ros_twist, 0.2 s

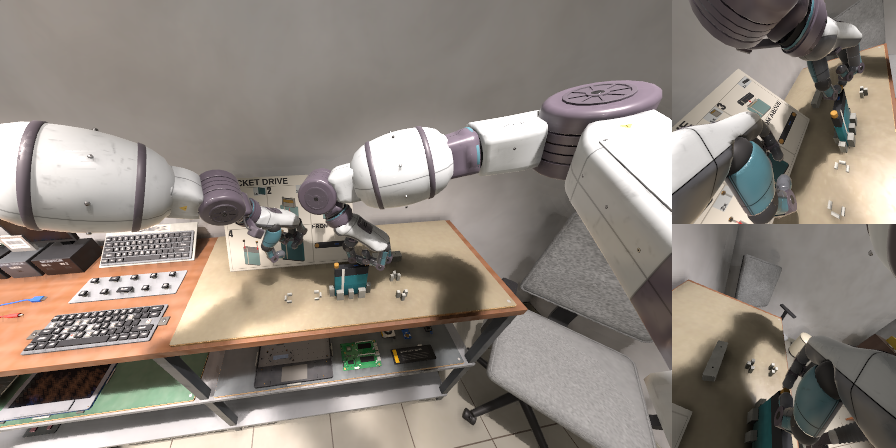R 582 -210 131, 0 0 -100, -53 -85 0, 0, tips 24 44 132, 27 72 134, 9 54 88. L 676 -9 145, 0 0 -100, -60 80 0, 13, tips 24 -34 133, 26 -82 135, 9 -54 93. Camera 203 -22 589, 77 -21 -61, -26 -97 0

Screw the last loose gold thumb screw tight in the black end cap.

right_twist: {linear: {x: 0.000, y: 0.003, z: 0.003}, angular: {x: 0.00, y: 0.00, z: -0.87}}
right_gripper: {position: 0.000}
right_thumb: {thumb_x: 0.000, thumb_y: 0.000, thumb_z: 0.000}
right_index: {index_x: 0.000, index_y: 0.000, index_z: 0.000}
right_middle: {middle_x: 0.000, middle_y: -0.001, middle_z: -0.014}
left_twist: {linear: {x: 0.000, y: 0.000, z: 0.000}, angular: {x: 0.00, y: 0.00, z: 0.00}}
left_gripper: {position: 0.013}
left_thumb: {thumb_x: 0.000, thumb_y: 0.000, thumb_z: 0.000}
left_index: {index_x: 0.000, index_y: 0.000, index_z: 0.000}
left_middle: {middle_x: 0.000, middle_y: 0.000, middle_z: 0.000}
